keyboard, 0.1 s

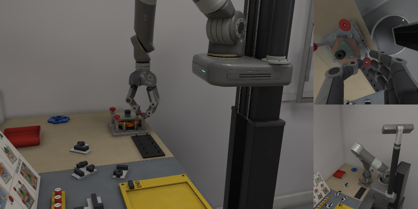R -52 373 1188, 0 100 0, 97 0 -24, 20, tips 0 -20 174, 30 18 177, 0 23 178, -30 18 177. Base. Camera 467, 0 28 96, 100 -2 0

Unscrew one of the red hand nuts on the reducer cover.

> r1 s1 q12 x15
